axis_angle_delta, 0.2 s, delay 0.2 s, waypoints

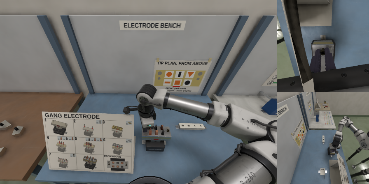R 548 73 154, 0 0 -100, 90 44 0, 12. Base. Camera 253 23 631, 75 21 -63, 27 -96 0

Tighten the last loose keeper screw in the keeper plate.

position: 0.0 0.0 -0.7; rotation: 0.51 -0.84 -0.18 0.1; gripper: 0.0
base: 0.0 0.0 0.0
